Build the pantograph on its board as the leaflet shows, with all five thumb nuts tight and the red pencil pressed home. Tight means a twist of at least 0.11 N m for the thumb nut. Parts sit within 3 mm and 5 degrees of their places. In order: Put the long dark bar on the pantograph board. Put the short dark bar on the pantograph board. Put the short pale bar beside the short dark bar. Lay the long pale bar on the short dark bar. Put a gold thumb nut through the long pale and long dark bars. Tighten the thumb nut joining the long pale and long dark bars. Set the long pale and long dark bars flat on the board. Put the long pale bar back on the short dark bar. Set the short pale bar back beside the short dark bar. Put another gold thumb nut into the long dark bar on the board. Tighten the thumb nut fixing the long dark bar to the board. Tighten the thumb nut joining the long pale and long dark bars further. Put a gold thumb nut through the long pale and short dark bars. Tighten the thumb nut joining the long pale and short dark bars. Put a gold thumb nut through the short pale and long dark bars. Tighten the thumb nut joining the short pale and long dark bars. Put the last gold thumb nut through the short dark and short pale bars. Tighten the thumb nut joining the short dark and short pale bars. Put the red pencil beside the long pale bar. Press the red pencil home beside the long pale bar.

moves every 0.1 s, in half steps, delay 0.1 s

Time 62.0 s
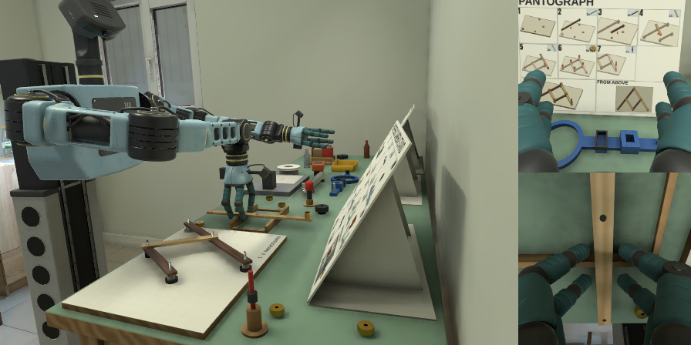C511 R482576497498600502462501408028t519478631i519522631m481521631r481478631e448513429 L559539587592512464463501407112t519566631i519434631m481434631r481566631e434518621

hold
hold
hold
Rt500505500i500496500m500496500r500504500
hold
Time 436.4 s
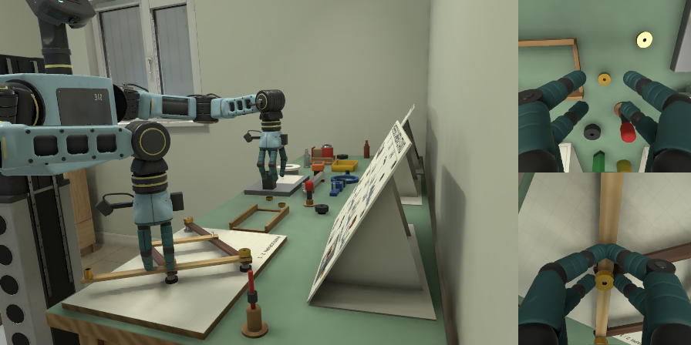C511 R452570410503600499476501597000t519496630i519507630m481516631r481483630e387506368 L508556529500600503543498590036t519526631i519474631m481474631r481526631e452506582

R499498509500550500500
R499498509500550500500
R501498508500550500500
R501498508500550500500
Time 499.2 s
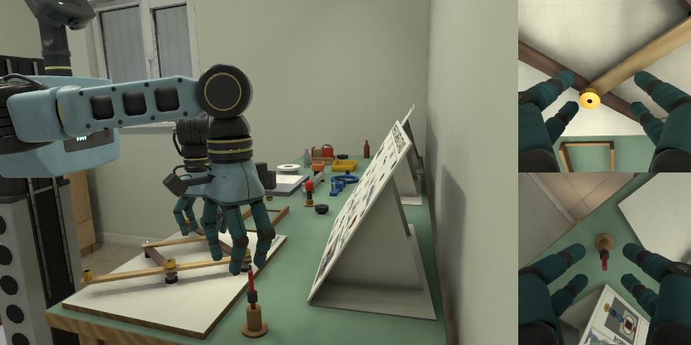C511 R490552373503600500447502585035t519474631i519526631m481526631r481473631e414500382 L467567448498600500405498533057t519537631i519463631m481463631r481537631e456505523

L497500503500366500500
L497500503500366500500
L499500503500366500500
L499500503499366498500
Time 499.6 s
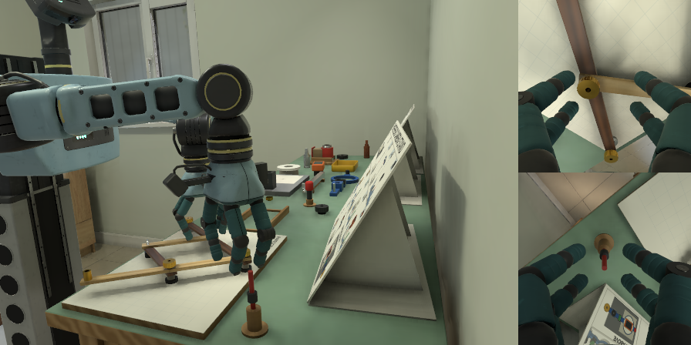C511 R490552373503600500447502585035t519474631i519526631m481526631r481473631e414499382 L466567448499600499410498456057t519537631i519463631m481463631r481537631e456507523

L497500503499366498500
L497498503499366498500
L499498503500366500500
L498498501500366500500
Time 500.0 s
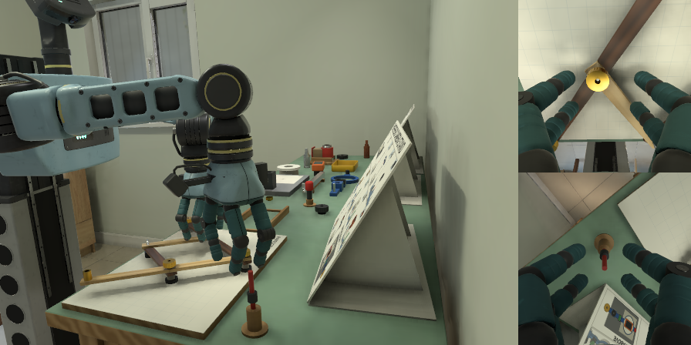C511 R490552373503600500447502585035t519474631i519526631m481526631r481473631e414499382 L465567449501600498467498405057t519537631i519463631m481463631r481537631e455508523

L498500501500366500500
L499498503499366498500
L497498503499366498500
L497498503499366498500
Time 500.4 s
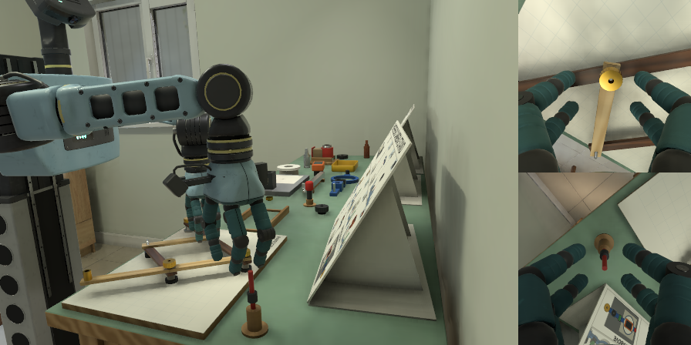C511 R490552373503600500447502585035t519474631i519526631m481526631r481473631e414499382 L465567448502600499544498410057t519537631i519463631m481463631r481537631e455509523

L497500503500366500500
L499500503500366500500
L499498503500366500500e495518497
L498498501500366500500
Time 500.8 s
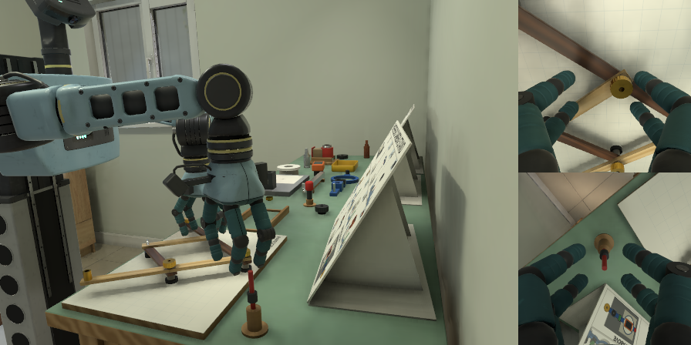C511 R490552373503600500447502585035t519474631i519526631m481526631r481473631e414499382 L464567447503600501594498467057t519537631i519463631m481463631r481537631e455510523

L498500501500366500500
L498498501499366498500
L499500503499366498500
L499498503497366499500
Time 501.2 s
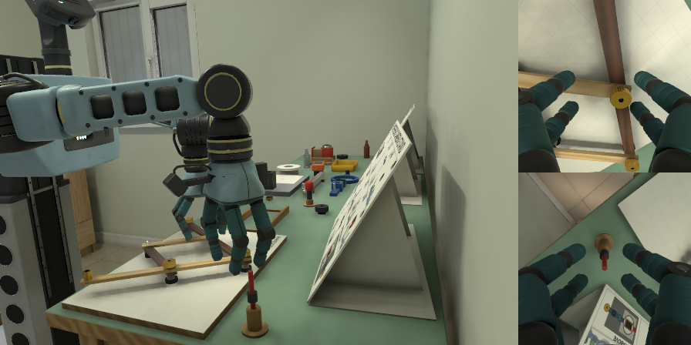C511 R490552373503600500447502585035t519474631i519526631m481526631r481473631e414500382 L465567446502600502594498534057t519537631i519463631m481463631r481537631e454513523

L499500504498386501500t500495500i500505500m500505500r500495500
L501500508498422501500
L499500511498456501500t500497500i500502500m500502500r500498500
L498500513498474501500t500496499i500507499m500507499r500493499
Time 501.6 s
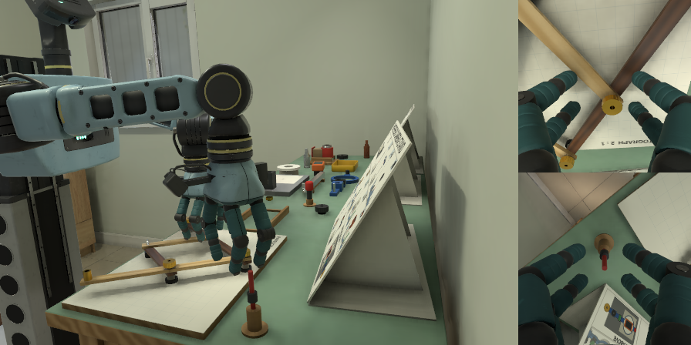C511 R490552373503600500447502585035t519474631i519526631m481526631r481473631e414500382 L466567446500600502543498590051t519533631i519466631m481466631r481534631e454515523

L497500511500484500500t500495500i500504500m500505500r500495500
Li500505500m500505500r500495500
Lt500496501i500504501m500504501r500496501
Lt500496500i500504500m500504500r500496500
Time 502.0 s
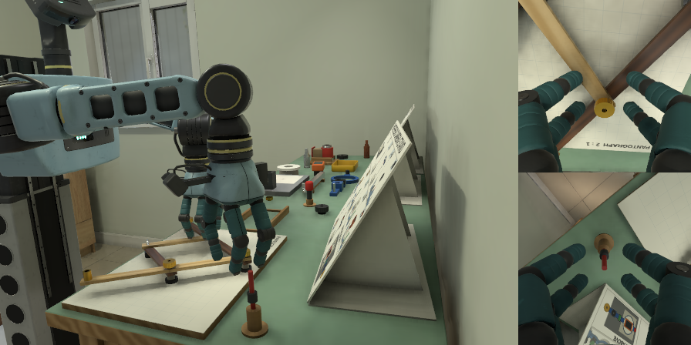C511 R490552373503600500447502585035t519474631i519526631m481526631r481473631e414500382 L466568448500600502531498595041t519528631i519471630m481471631r481529631e454516525

Lt500498500
Lt500493499i500510498m500510498r500490498
Lt500498500i500503500m500503500r500497500
Lt500499500
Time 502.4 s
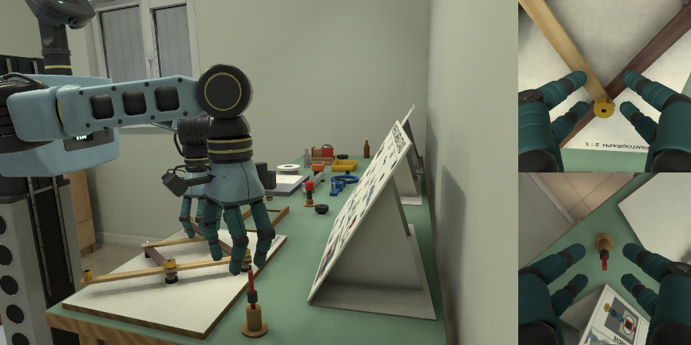C511 R490552373503600500447502585035t519474631i519526631m481526631r481473631e414500382 L466568448500600502531498595034t519525631i519475631m481475631r481525631e454516525

L499500503t500497499i500504499m500504499r500496499
Lt500496501i500503501m500503501r500496501
Lt500496501i500503501m500504501
Lt500496501i500503501m500503501r500497501
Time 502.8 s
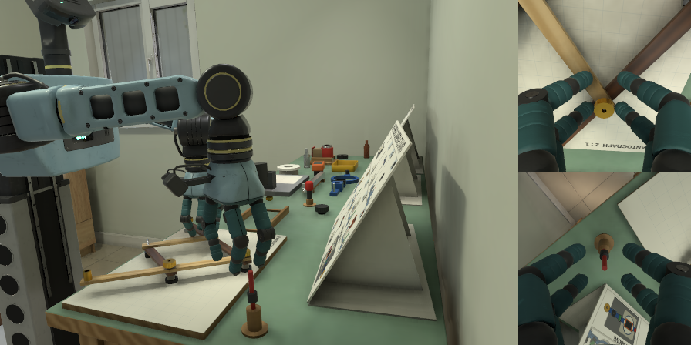C511 R490552373503600500447502585035t519474631i519526631m481526631r481473631e414500382 L466568448500600502531498595023t519519631i519481630m481481631r481518631e454516525

Lt500494500i500504500m500499500r500495500
Lt500494500i500505500m500499500r500499500
Lt500494499i500505500
Lt500494499i500505500
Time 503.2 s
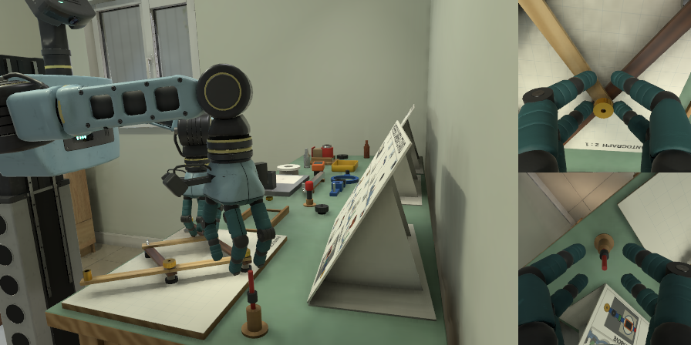C511 R490552373503600500447502585035t519474631i519526631m481526631r481473631e414500382 L466568448500600502531498595012t519513631i519485631m481480631r481517632e454516525

Lt500495500i500505500
Lt500496500i500505500
Lt500496500i500505500
Li500505500
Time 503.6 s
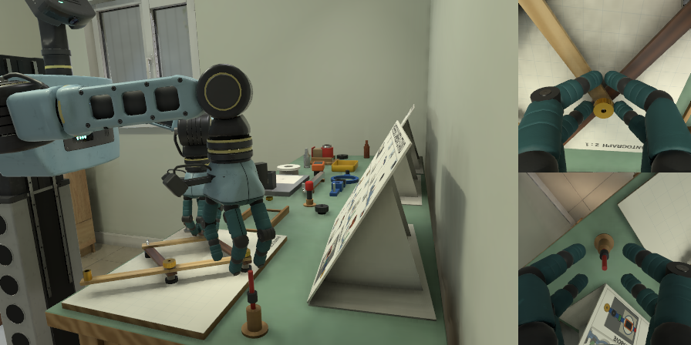C511 R490552373503600500447502585035t519474631i519526631m481526631r481473631e414500382 L466568448500600502531498595000t519507631i519491631m481480631r481518632e454516525

Li500502499m500504499r500495499
Lt500495497i500509495m500512496r500488496
Lt500490494i500516491m500518493r500481492
Lt500489494i500518491m500520492r500480491
Li500517491r500480491
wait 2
L499498504500516500500
L500498506500532500500
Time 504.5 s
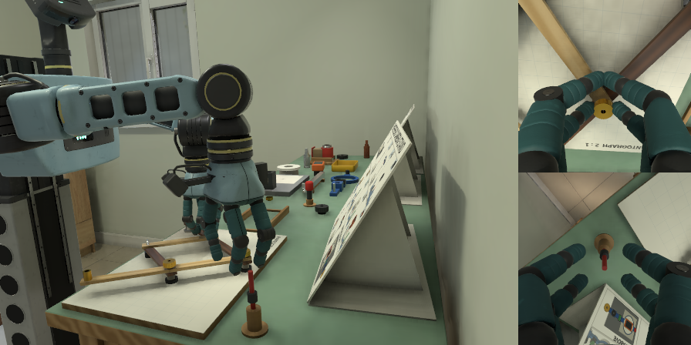C511 R490552373503600500447502585035t519474631i519526631m481526631r481473631e414500382 L466568448500600502531498595000t519504630i519494630m481482631r481515631e454516525

L503498510497546499500
L503498510497550499500
L503498510500550500500
L502498508500550500500
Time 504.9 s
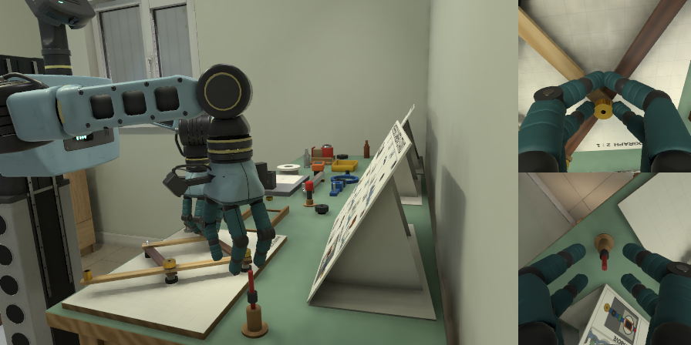C511 R490552373503600500447502585035t519474631i519526631m481526631r481473631e414500382 L467568448501600502551498586000t519504630i519494630m481482631r481515631e455515526

L504500507500550500500
L505500509500550500500
L507500508500550500500
L506498506500550500500
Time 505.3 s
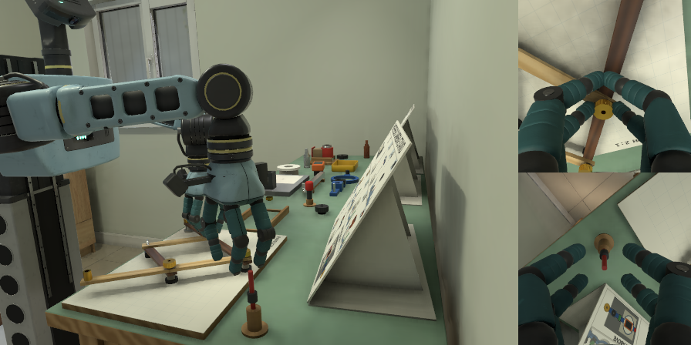C511 R490552373503600500447502585035t519474631i519526631m481526631r481473631e414500382 L467568450501600501574498568000t519504630i519494630m481483631r481515631e456514527

L506498506500550500500
L506498504500550500500
L506498504500550500500
L508500504500550500500
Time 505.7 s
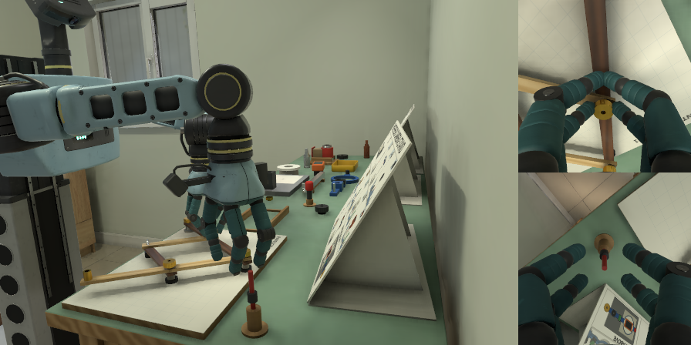C511 R490552373503600500447502585035t519474631i519526631m481526631r481473631e414500382 L468568450501600501588498547000t519504630i519494630m481483631r481515631e456513528

L507500502500550500500
L507500502500550500500
L504498501499550498500
L506498500499550498500
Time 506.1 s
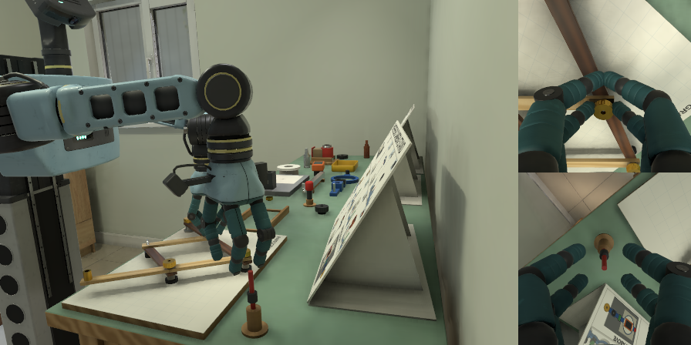C511 R490552373503600500447502585035t519474631i519526631m481526631r481473631e414500382 L469568451501600501598499519000t519504630i519494630m481483631r481515631e456512527

L506498500500550500500
L507498502500550500500
L506498500498550501500
L506498500498550501500
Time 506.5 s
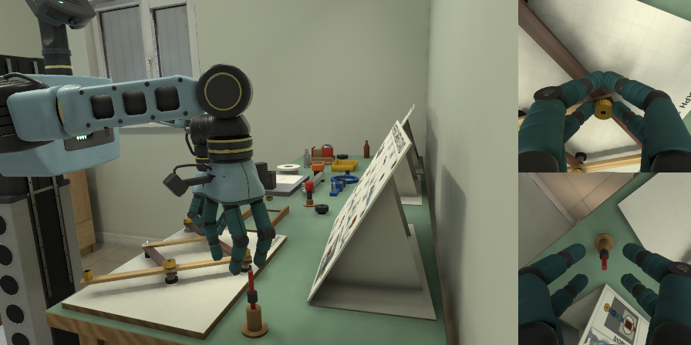C511 R490552373503600500447502585035t519474631i519526631m481526631r481473631e414500382 L470568451502600501599498486000t519504630i519494630m481483631r481515631e456511527

L506498500500550500500
L506498500500550500500
L506498498499550498500
L503498497499550498500
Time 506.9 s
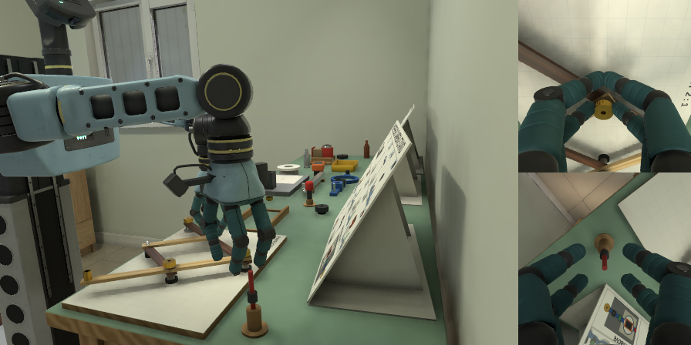C511 R490552373503600500447502585035t519474631i519526631m481526631r481473631e414500382 L472568451501600500591499458000t519504630i519494630m481483631r481515631e456510526

L503498497500550500500
L501498497500550500500
L501498496500550500500
L501498496498550501500
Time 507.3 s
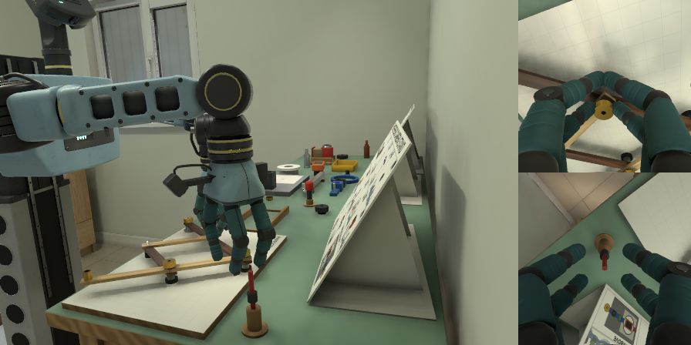C511 R491552373503600500447502585035t519474631i519526631m481526631r481473631e414500382 L473568451502600500574499433000t519504630i519494630m481483631r481515631e456509525

L501498496498550501500
L501498496500550500500
L501498496500550500500
L499498496500550500500
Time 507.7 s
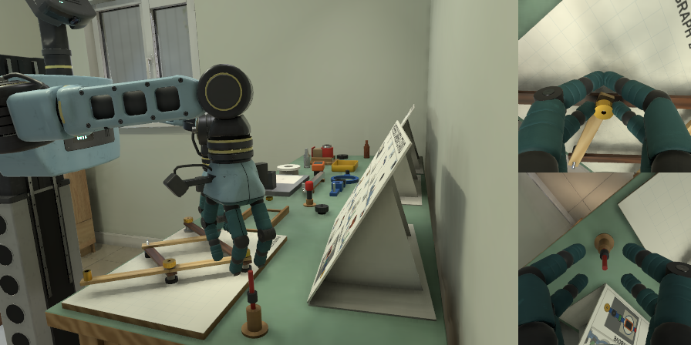C511 R491552373503600500447502585035t519474631i519526631m481526631r481473631e414500382 L474568450501600499552498415000t519504630i519494630m481483631r481515631e456509524

L499498496500550500500
L499498496500552500500
L498498494500552500500
L498498494498548501500
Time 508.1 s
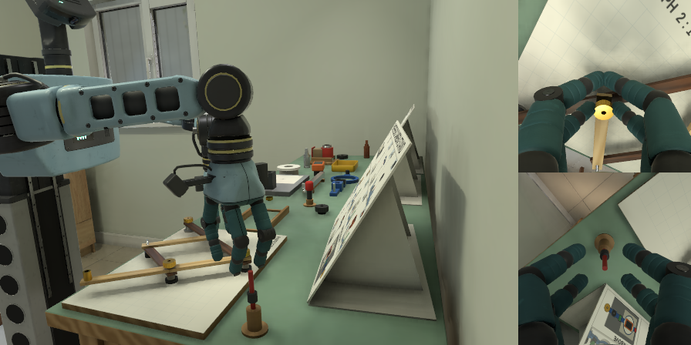C511 R491552373503600500447502585035t519474631i519526631m481526631r481473631e414500382 L474568449501600499525499403000t519504630i519494630m481483631r481515631e455508522

L497498497498534501500
hold
L497498503
hold
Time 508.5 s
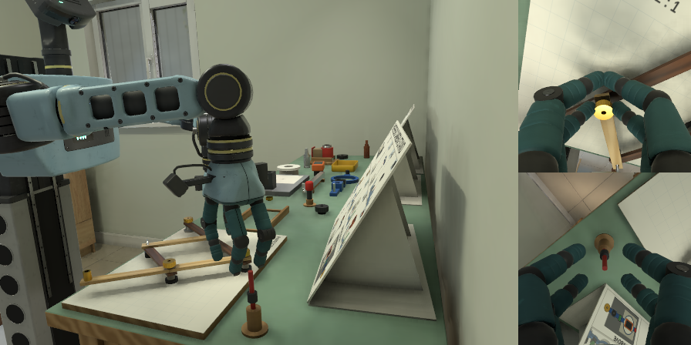C511 R491552373503600500447502585035t519474631i519526631m481526631r481473631e414500382 L475568448500600498503498400000t519504630i519494630m481483631r481515631e454508521

hold
L496498501500516500500
L496498499500532500500
L494498496500544500500
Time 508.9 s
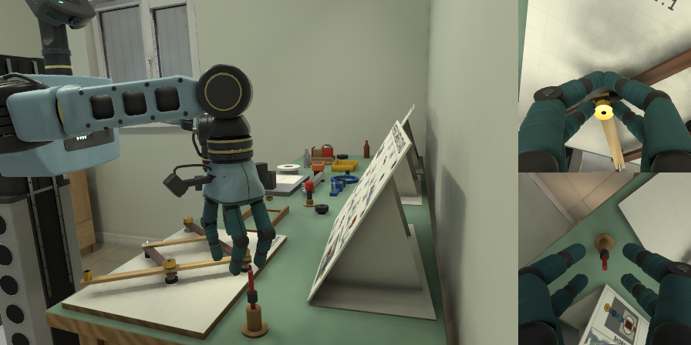C511 R491552373503600500447502585035t519474631i519526631m481526631r481473631e414500382 L475568448500600498501498400000t519504630i519494630m481483631r481515631e454508521

L494498496500548500500
L494498496499550498500
L492498496499550498500
L492498496500550500500
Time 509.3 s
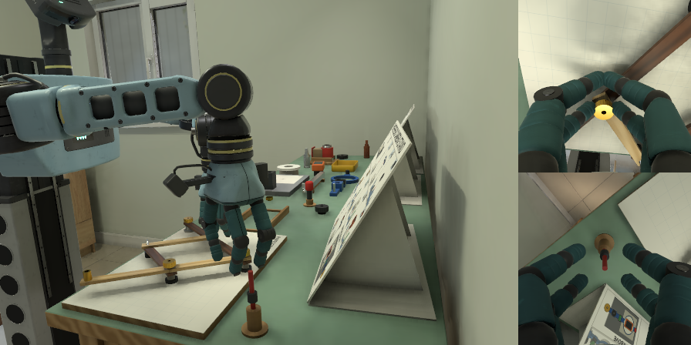C511 R491552373503600500447502585035t519474631i519526631m481526631r481473631e414500382 L475568447500600498470498405000t519504630i519494630m481483631r481515631e454507519

L492498496500550500500
L493500498500550500500
L493500498500550500500
L491498499500550500500
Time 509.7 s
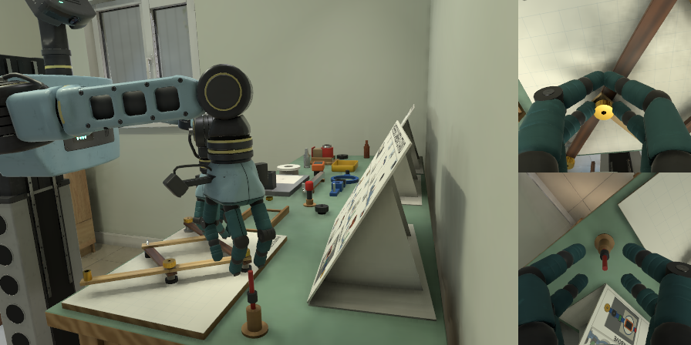C511 R490552373503600500447502585035t519474631i519526631m481526631r481473631e414499382 L474568445500600498444499417000t519504630i519494630m481483631r481515631e453507518

L491498499500550500500
L491498499500550500500
L490498501500552500500
L490498501500550500500
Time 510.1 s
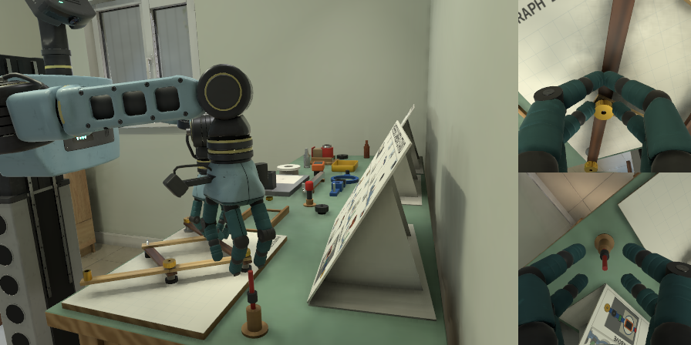C511 R491552373503600500447502585035t519474631i519526631m481526631r481473631e414500382 L474568444499600499422499437000t519504630i519494630m481483631r481515631e453506517

L490498501500550500500
L490498503500550500500
L490498503500550500500
L489498504500550500500
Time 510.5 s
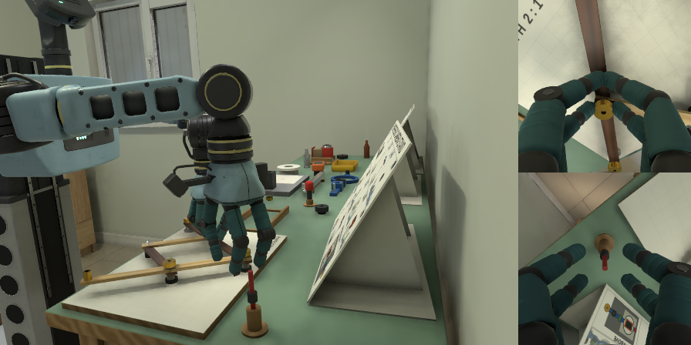C511 R490552373503600500447502585035t519474631i519526631m481526631r481473631e414500382 L473568444499600499407499463000t519504630i519494630m481483631r481515631e453506517

L489498504501550502500
L489498504500550500500
L489498504500550500500
L489498506500550500500
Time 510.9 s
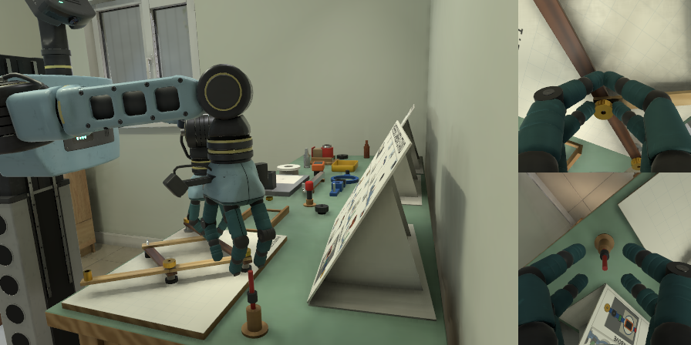C511 R491552373503600500447502585035t519474631i519526631m481526631r481473631e414500382 L472568443498600499401498488000t519504630i519494630m481483631r481515631e453506517

L489498506500550500500
L491498505500550500500
L492498507500550500500
L492498507500550500500
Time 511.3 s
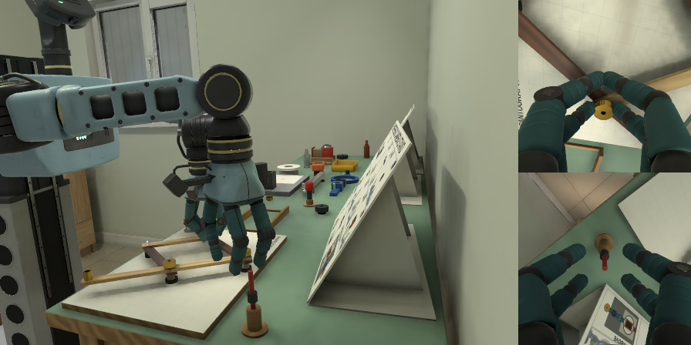C511 R490552373503600500447502585035t519474631i519526631m481526631r481473631e414500382 L471568443498600500402499521000t519504630i519494630m481483631r481515631e453506517

L490498508500550500500
L492498507500550500500
L492498507500550500500
L492498509500548500500
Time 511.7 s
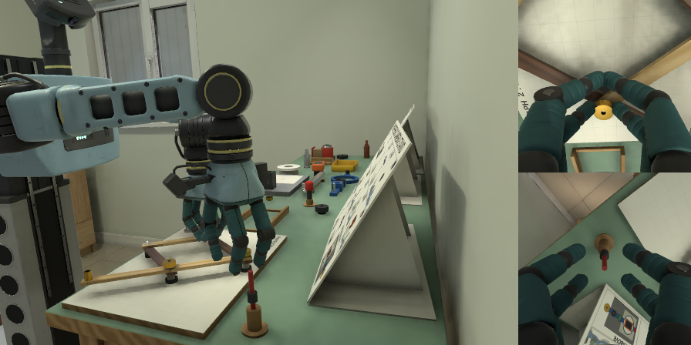C511 R490552373503600500447502585035t519474631i519526631m481526631r481473631e414500382 L469568443498600500413498549000t519504630i519494630m481483631r481515631e454506518

L492498509502550499500
L493498511502550499500
L493498511500550500500
L495498510500550500500
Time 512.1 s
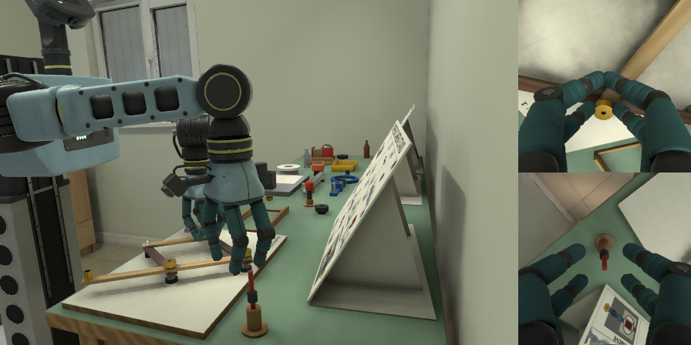C511 R490552373503600500447502585035t519474631i519526631m481526631r481473631e414500382 L468568444499600501430498572000t519504630i519494630m481483631r481515631e454505519

L495498510500550500500
L497498509500550500500
L497498509500546500500
L498498507500534500500e501508502
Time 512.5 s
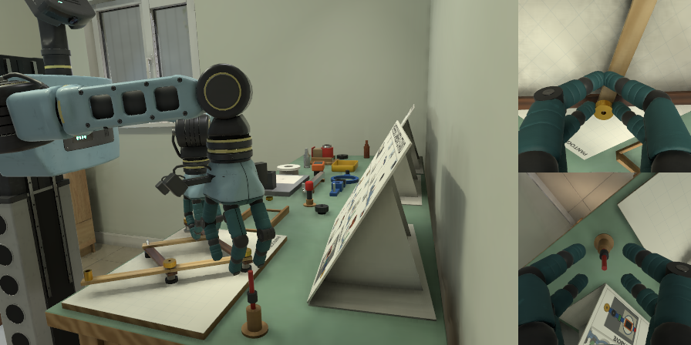C511 R490552373503600500447502585035t519474631i519526631m481526631r481473631e414500382 L467568445499600501454498589000t519504630i519494630m481483631r481515631e455505521

hold
hold
hold
hold
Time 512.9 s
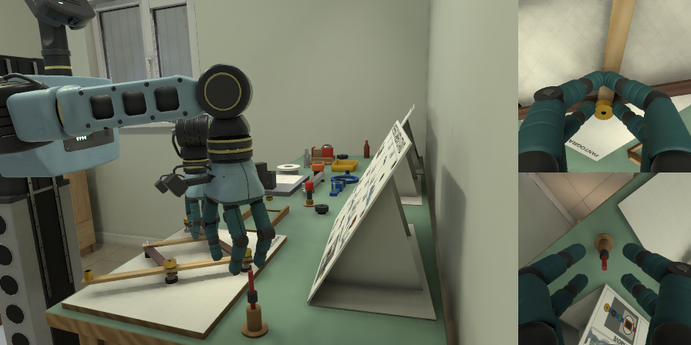C511 R490552373503600500447502585035t519474631i519526631m481526631r481473631e414500382 L467568445499600502465498594000t519504630i519494630m481483631r481515631e455506522

Lt500493496i500514493m500516494r500483493
Lt500504499i500501497m500507497r500494496
Lt500516501i500487501m500496500r500505500
Lt500519501i500481501m500492500r500509500
Li500483502m500491501r500509501
Lm500494500r500507500
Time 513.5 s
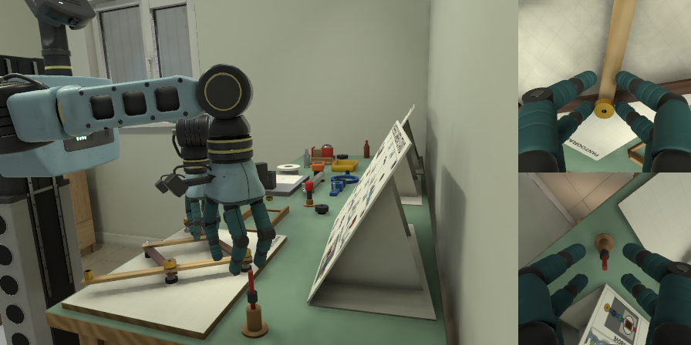C511 R490552373503600500447502585035t519474631i519526631m481526631r481473631e414500382 L467568445499600502464498593024t519521631i519481631m481478631r481521631e455506521

Lm500498500r500503500
hold
L499498504t500512500i500488500m500489500r500511500
L499496511i500488500m500488500
L500496513500476500500i500490500
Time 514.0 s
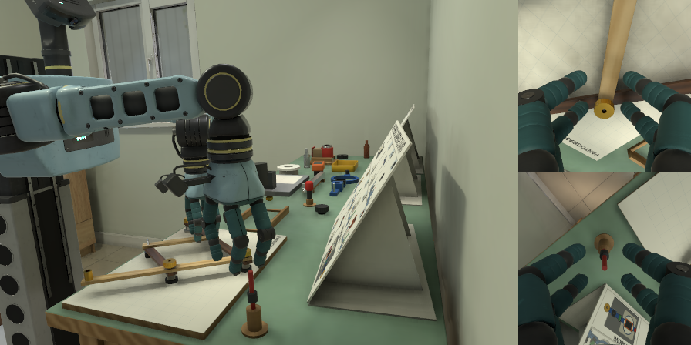C511 R490552373503600500447502585035t519474631i519526631m481526631r481473631e414500382 L467568445499600502464498593039t519528631i519473631m481473631r481528631e455506521

L499496511500434500500
L498498507500396500500r500502500
L497498503498374501500
L497498503498368501500
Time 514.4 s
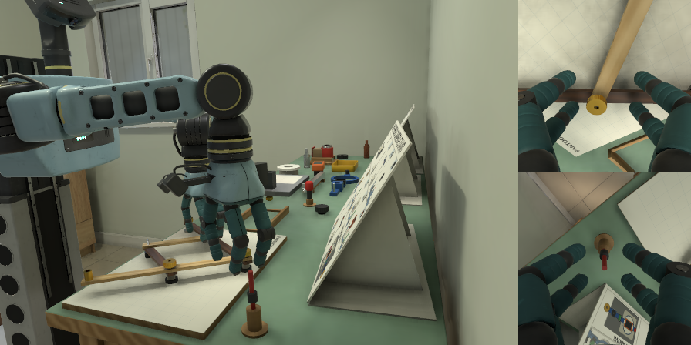C511 R490552373503600500447502585035t519474631i519526631m481526631r481473631e414500382 L467567447498600501439498579057t519537631i519464631m481463631r481536631e456506523

L499498503497366499500
L499498503500366500500
L499498503500366500500
L497498503500366500500
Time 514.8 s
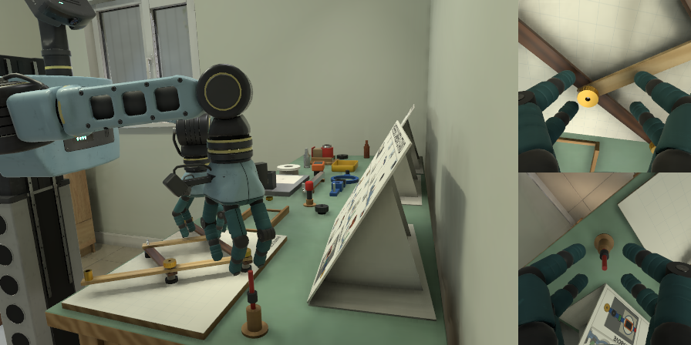C511 R490552373503600500447502585035t519474631i519526631m481526631r481473631e414500382 L467567448498600499403499523057t519537631i519463631m481463631r481536631e456506523

L497498503499366498500
L499498503499366498500
L499498503497366499500
L498500501498366501500e497514497
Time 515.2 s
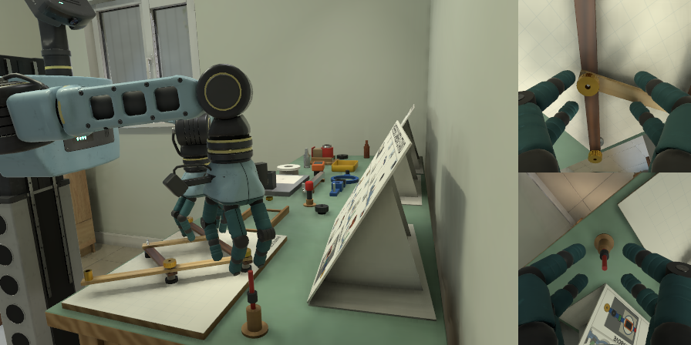C511 R490552373503600500447502585035t519474631i519526631m481526631r481473631e414500382 L466567448500600498420499440057t519537631i519463631m481463631r481536631e456507523

L498500501498366501500
L499500503498366501500
L499498503500366500500
L499498504500366500500
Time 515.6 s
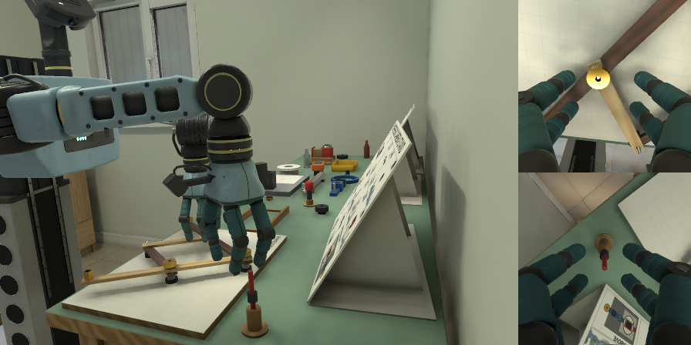C511 R490552373503600500447502585035t519474631i519526631m481526631r481473631e414500382 L465567448501600498486498401057t519537631i519463631m481463631r481536631e455509523

L499498503500366500500
L499500503500366500500
L499500503500366500500
L499498503500366500500e495516497
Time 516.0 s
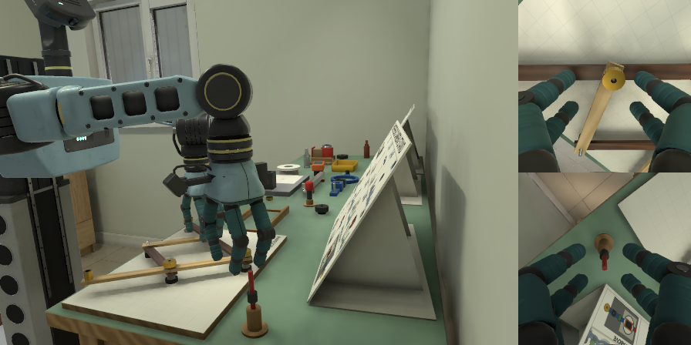C511 R490552373503600500447502585035t519474631i519526631m481526631r481473631e414500382 L465567447502600499560498420057t519537631i519463631m481463631r481536631e455510523

L499498504500366500500
L497498503500366500500
L497500503500366500500
L497500503500366500500
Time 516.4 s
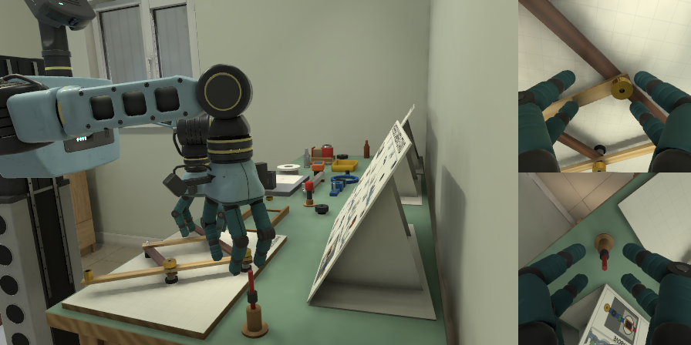C511 R490552373503600500447502585035t519474631i519526631m481526631r481473631e414500382 L465567446503600501599498486057t519537631i519463631m481463631r481536631e455512523

L499498503497366499500
L499498503497366499500
L499498503498366501500
L499500504500386500500t500495500i500505500m500505500r500495500
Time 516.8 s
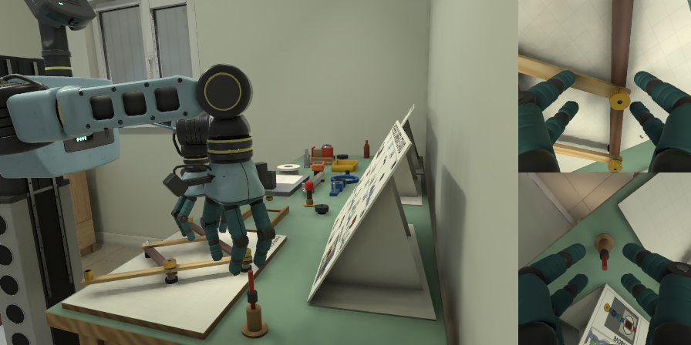C511 R490552373503600500447502585035t519474631i519526631m481526631r481473631e414500382 L466567446502600502580497560057t519537631i519463631m481463631r481536631e454514523

L500500506500422500500
L499502509500456500500t500492500i500508500m500508500r500492500e495514504
L499502511498474501500t500496500i500507499m500507499r500493499
L499502511498484501500t500496500i500504500m500504500r500496500
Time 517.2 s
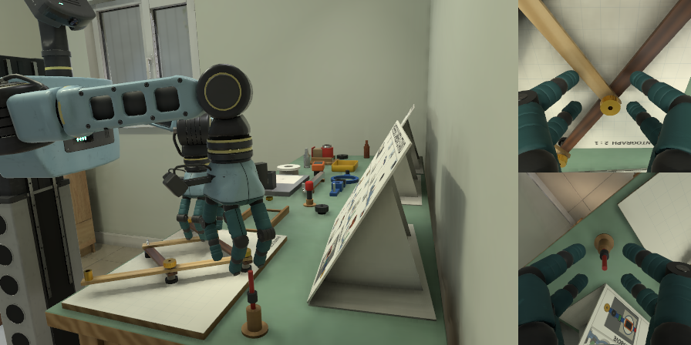C511 R490552373503600500447502585035t519474631i519526631m481526631r481473631e414500382 L467567446501600502538498593047t519531631i519468631m481468631r481532631e454516523

Lt500496500i500505500m500505500r500495500
Lt500499500i500502500m500502500r500498500
Lt500494499i500510498m500510498r500490498
Lt500498500i500502500m500502500r500498500
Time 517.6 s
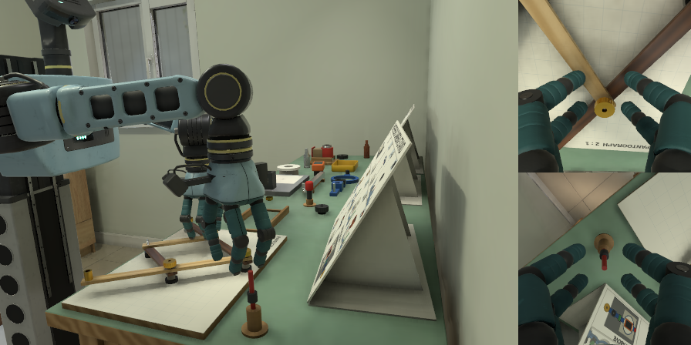C511 R490552373503600500447502585035t519474631i519526631m481526631r481473631e414500382 L467568447500600502531498595037t519527631i519474631m481473631r481526631e454518525

Lt500496500i500507499m500506499r500493499
Lt500501501i500499501m500498501r500502501
Lt500497499i500504499m500504499r500496499
L499500503t500496500i500503501m500502501r500497501
Li500504501m500503501
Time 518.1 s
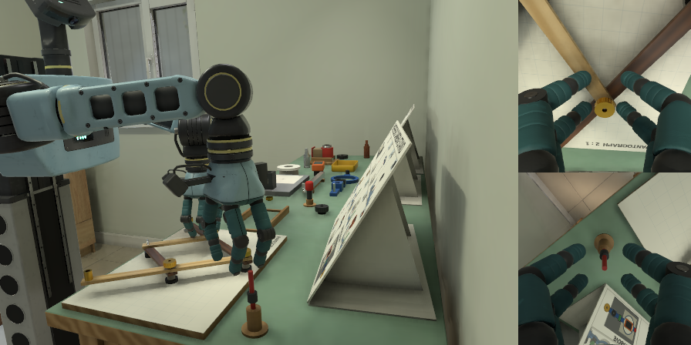C511 R490552373503600500447502585035t519474631i519526631m481526631r481473631e414500382 L467568447500600502531498595027t519522630i519480630m481479630r481520630e454518525

Lt500497501i500503501m500503501r500497501
Lt500496500i500505500m500504500r500495500
Lt500496500i500506500m500505500r500499500
Lt500495500i500506500m500501500
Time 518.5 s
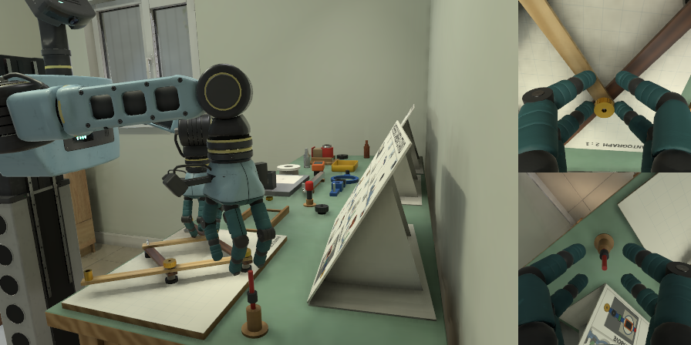C511 R490552373503600500447502585035t519474631i519526631m481526631r481473631e414500382 L467568447500600502531498595017t519517631i519485631m481482631r481517632e454518525

Lt500496501i500505500m500499500
Lt500495501i500505500m500500499
Lt500495500i500505500
Lt500493500i500505500
